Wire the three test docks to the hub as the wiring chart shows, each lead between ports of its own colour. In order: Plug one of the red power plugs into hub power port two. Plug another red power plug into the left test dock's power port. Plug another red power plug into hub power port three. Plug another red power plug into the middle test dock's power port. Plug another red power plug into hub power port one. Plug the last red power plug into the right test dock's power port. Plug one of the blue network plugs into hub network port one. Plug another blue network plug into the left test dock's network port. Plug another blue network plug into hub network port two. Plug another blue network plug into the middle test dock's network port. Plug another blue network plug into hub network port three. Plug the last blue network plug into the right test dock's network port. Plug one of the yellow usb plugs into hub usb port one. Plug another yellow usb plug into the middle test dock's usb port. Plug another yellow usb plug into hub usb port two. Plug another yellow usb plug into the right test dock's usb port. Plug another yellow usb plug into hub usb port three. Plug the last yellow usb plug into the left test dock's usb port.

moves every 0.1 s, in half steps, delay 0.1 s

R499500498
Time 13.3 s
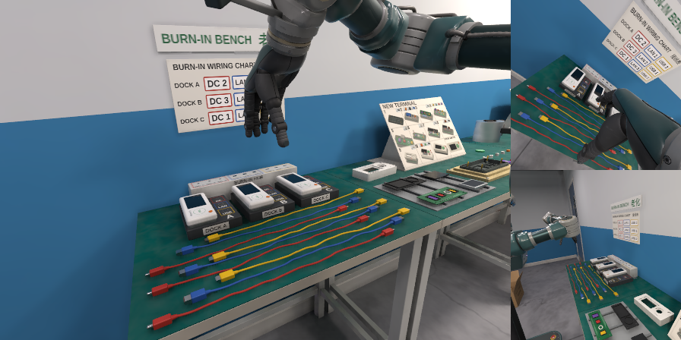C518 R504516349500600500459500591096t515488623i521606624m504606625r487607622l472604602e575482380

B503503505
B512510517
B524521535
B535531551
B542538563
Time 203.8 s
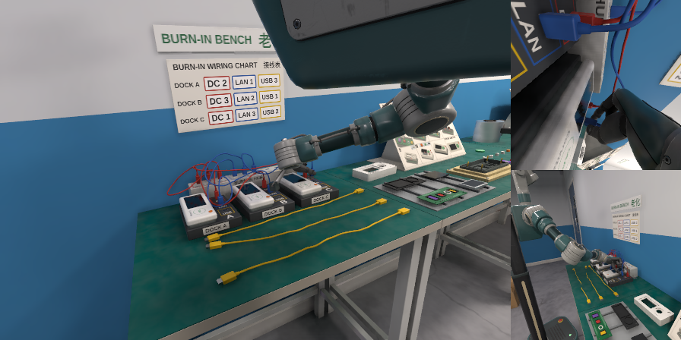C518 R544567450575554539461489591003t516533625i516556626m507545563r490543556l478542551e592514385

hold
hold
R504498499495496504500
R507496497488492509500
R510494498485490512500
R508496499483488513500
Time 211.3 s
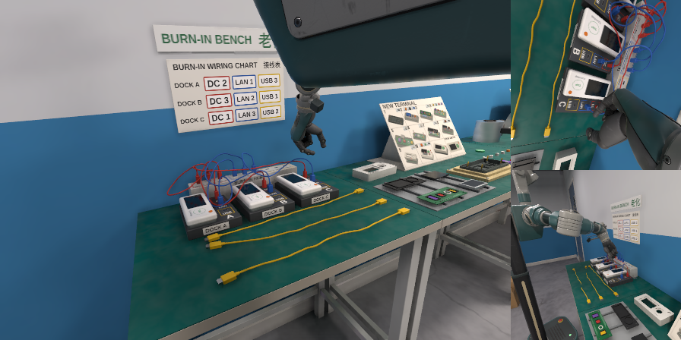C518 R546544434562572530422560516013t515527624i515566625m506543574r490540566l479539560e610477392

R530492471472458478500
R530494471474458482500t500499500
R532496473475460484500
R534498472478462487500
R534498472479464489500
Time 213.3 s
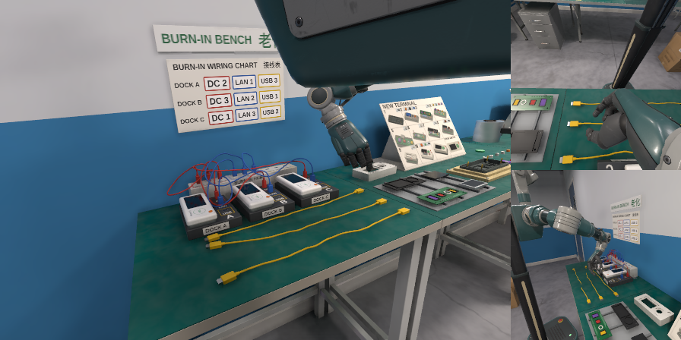C518 R574552411546585526513522403014t515526624i515566625m506543574r490540566l479539560e613474391

R522550485480454476500
R527560492484462480500
R530566501486476486500
R530560506491490493500
R522546507495496498500
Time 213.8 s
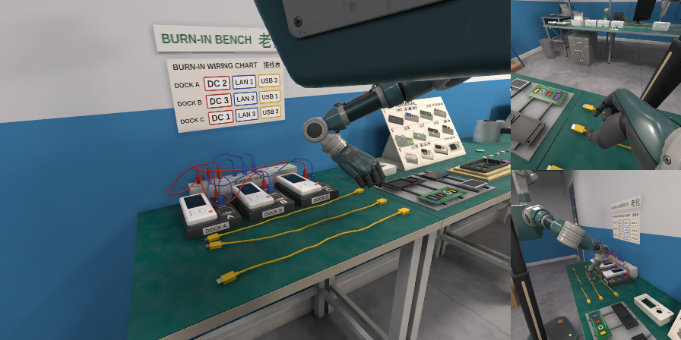C518 R581567410551582526544502410014t515526624i515566625m506543574r490540566l479539560e607489391

R512526504
R504514500
R502506499
hold
hold
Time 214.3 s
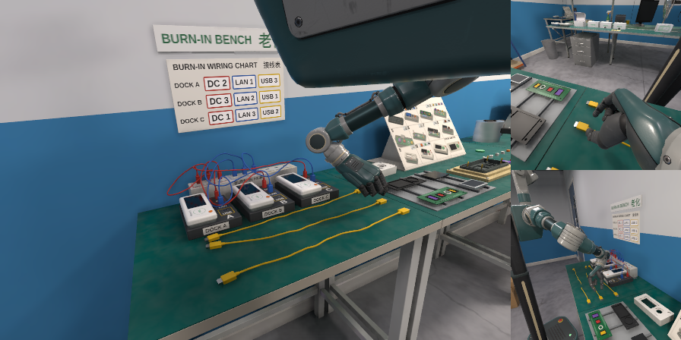C518 R584572411551582526545500410014t515526624i515566625m506543574r490540566l479539560e606493390

hold
R508512503502502499500
R514526509501504497500
R520536512499504498500
R519536510
R515532505
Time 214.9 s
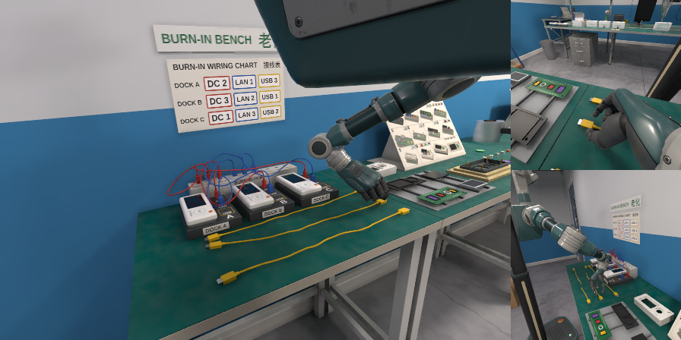C518 R587578413552582524542500409014t515526624i515566625m506543574r490540566l479539560e605495390

R509526501
R504514499
hold
Rt499504500i500497500
hold
R502506499i500496500
Rt499505500i500495500
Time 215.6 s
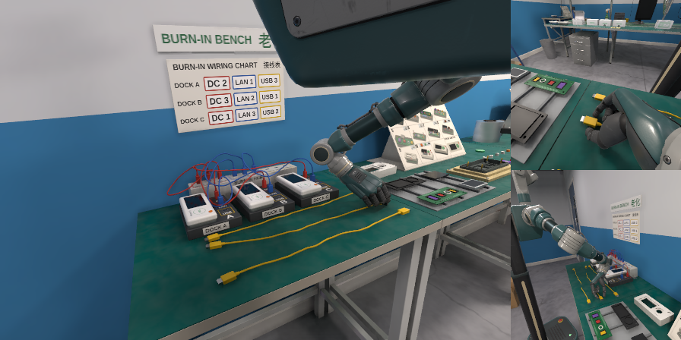C518 R588582414552581525543500410013t516527625i516566626m506543574r490540566l479539560e604497389

Rt499506500
Ri500494500
Rt498507499i500492499
Rt499508499i501491499
Ri501491499
Rt499503500i501491499
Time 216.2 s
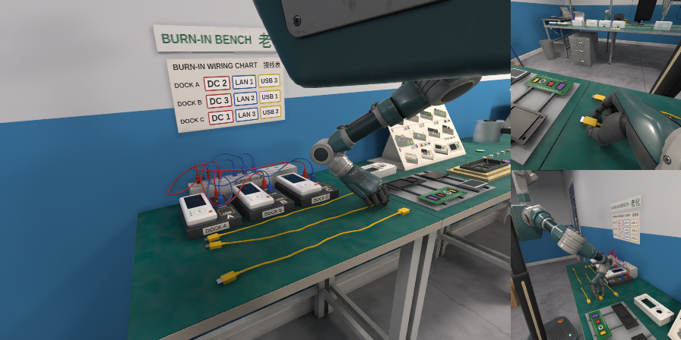C518 R588582413553581524542499409006t516533625i515563626m506543574r490540566l479539560e604497389

Rt499504498i501492497
R502498499t500510496i502487495m500500497r500500498l500501498
R502478495t501516494i503481493r500500497l501500497
R509450477503502501500m500500497l501500497
R522424451500506500500t501512496i501488496m500500497r500500497l501500497
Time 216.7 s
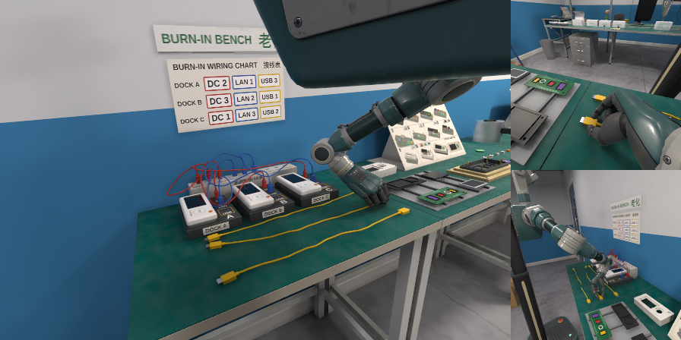C518 R588581414552582524543500410003t516533624i516560626m506544572r490540564l479539558e605496389

R538428426500516500500t501510497i501490497m500500497r500500497
R549448409498528501500t501512496i501489496m500500497l500500498
R553472398498538501500t501514496i502487496m500500497r500500497l500500498
R552482396500542500500t501515495i502486495m500500497l500500498
R537480402499540498500t502517494i503484494m500500497r500501497l500501498
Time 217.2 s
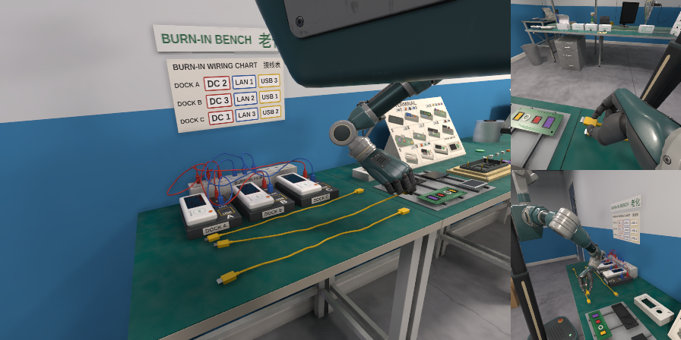C518 R598567395555582515527500404003t516533624i515560626m506544568r490540560l479539554e615474389

R510468415499534498500t502516495m500500497l500501498
R472452438501524497500m500500497
R430436467m500501498r499501499l500501499
R406424500501498502500
R403418526501490513500
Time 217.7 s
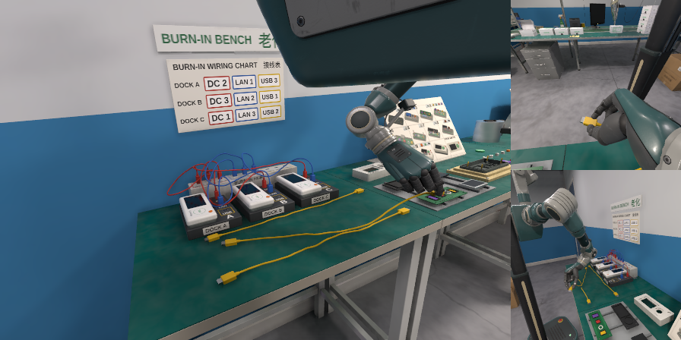C518 R596557377559581503503501400003t516534624i516560626m507544563r490541557l479541552e616460389

R410424551501490525500r500501499l500501499
R418438570501496536500
R421454584502506540500
R422470592504518544500
R422482592506528543500
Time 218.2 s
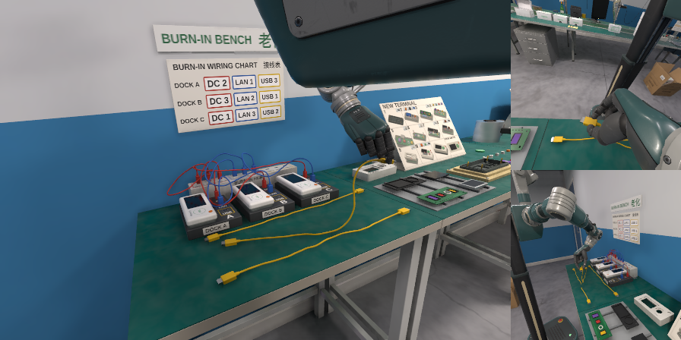C518 R573540391539592506506504400004t516534624i516560626m507545563r490542556l478542551e616459389

R423490589508536542500
R423494585511538541500
R424498582513540540500
R424502581516542541500
R421504579520542542500
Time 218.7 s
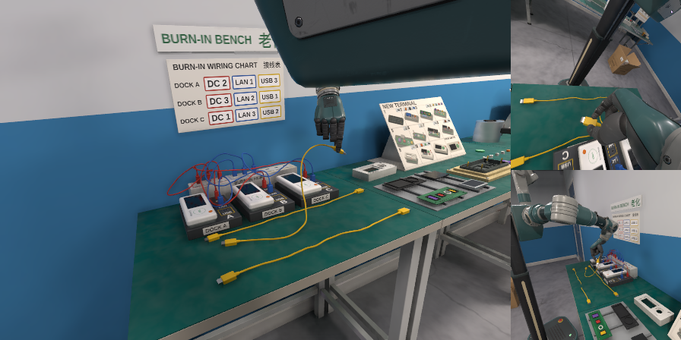C518 R552538414505600506475507404004t516533624i516560626m507545563r490542556l478542551e615465390

R420506578522542541500
R422508575525542542500
R423508572527544543500
R423508572532544544500
R421512573535542542500t503517495i502485495r500501500
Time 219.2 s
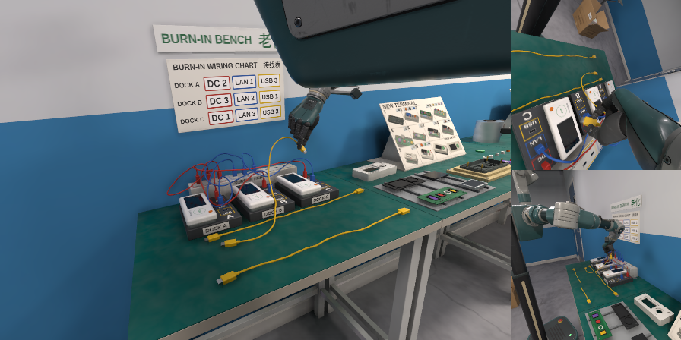C518 R531539435476593528438508422004t516533624i516560626m507545563r490542556l478542551e613470391

R420520571537540541500e488542502
R423530568538538539500
R430540563541538534500
R447552546534530528500
R465558526524516519500
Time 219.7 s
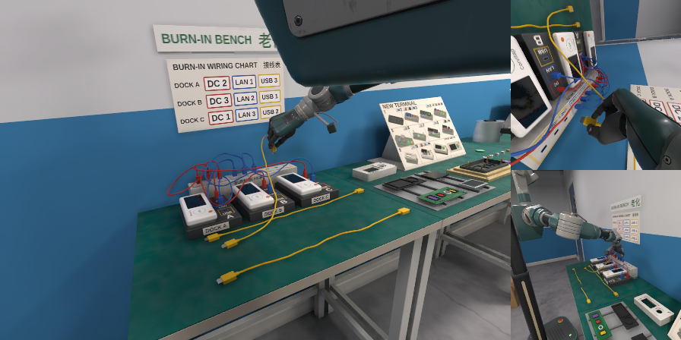C518 R512544455465568564414503450003t516534624i516561626m507545563r490543556l478542551e610482391

R485558510514506509500
R496550500t502514495i502486495
R500534496t501509497i501490497m500500499
R499516496t501507498i500492498m499500500l500500501
Rm500500501
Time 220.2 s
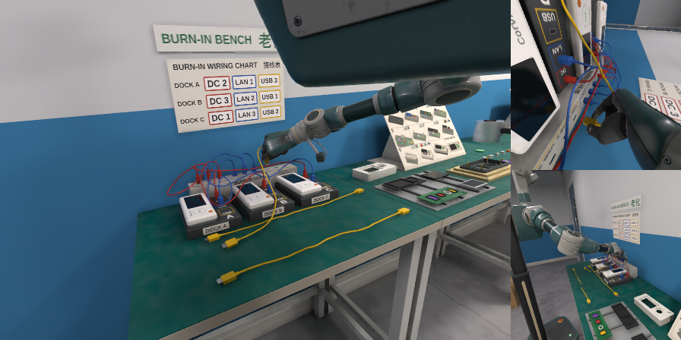C518 R507556460464557574410500456004t517534624i516561626m507545563r490543556l478542551e605499387

Ri501492498r500500501
Rl501499501
hold
hold
hold
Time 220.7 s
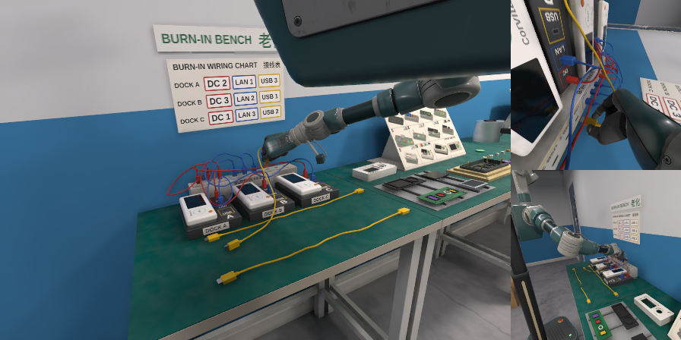C518 R507557460464557574410500456004t517533624i515561626m507545564r490543557l478541552e605499387

R499504498
R498510501501498497500
R498512501
R497510499
R499508496
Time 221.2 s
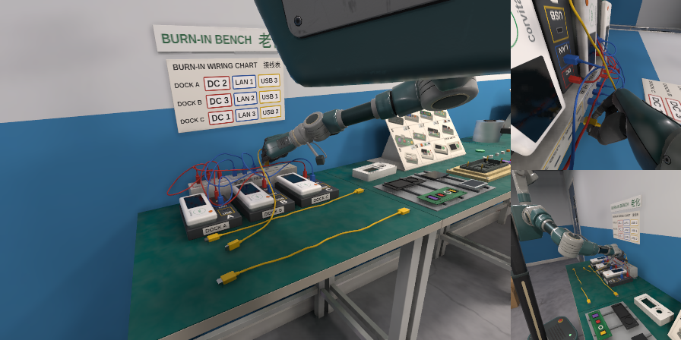C518 R507559461464557574411501455004t517533624i515561626m507545564r490543557l478541552e603501387

R500506496
R501506497
Rt501509497i502490497
R500504500499500498500t501511496i502488496l500501499
Rt502513496i502487495m500500499r500500499
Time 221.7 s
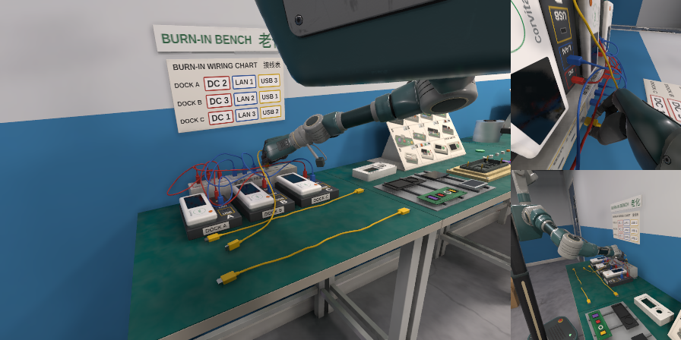C518 R507560460464557574411501455004t516534624i515561626m507545564r490543557l478541552e603502386

R499502498t502514496i502486495
Rt502515495i503484495
R501504497t503520493i504480493
R504510499500500500500t504529487i505471487
R508518499499500503500t504531486i505468485
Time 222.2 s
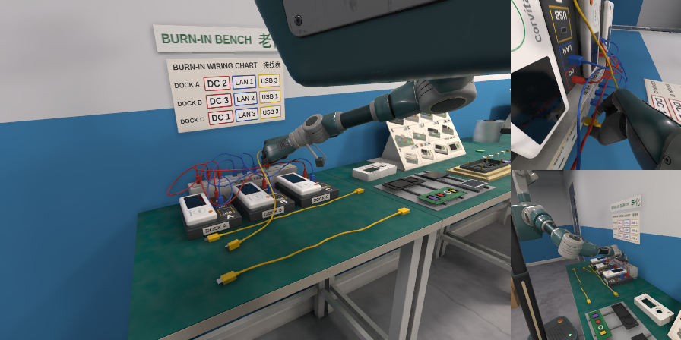C518 R507560461464557574411502455003t516534624i516561626m507545563r490543556l478542551e603502387

R508522499497500503500t505530486i505468484
R509524501497500503500e493524488
R510522503
R506516504t505529486i507466483
R505516502
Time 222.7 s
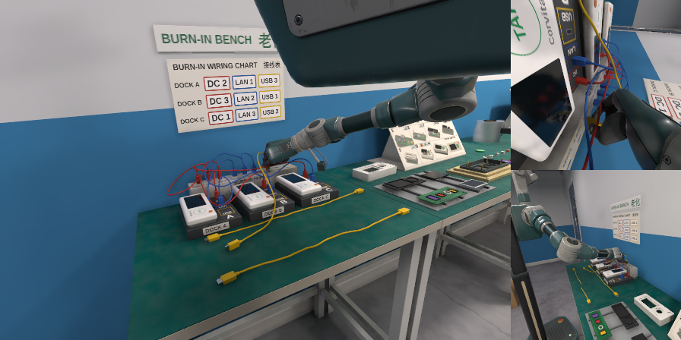C518 R508563460462556573411498455002t514537623i515562626m507545563r490543556l478542551e602507384

hold
hold
R502504499t505526489i506468485m500500501
R500496496t504514495i504480492m500498503r499500503l500500502
R500492496t502496500i500498498m500498507r500499504l501497505
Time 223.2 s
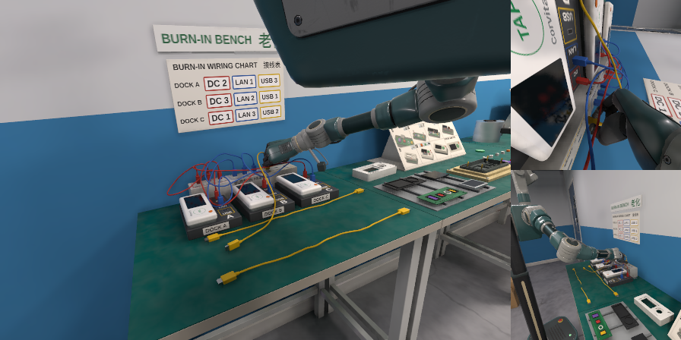C518 R508563460462557573411498455001t513537623i515562626m507545563r490543556l478542551e602507384

R502488493t501491501i499504499m499499510r500498508l501497507
R505478485t501490501i499504499
R510464477500498500500m500501504r500499504l500500504
R515440466496492500500t501497501m500501502r500500502
R515422456489486498500t500501500i500498500e541422512
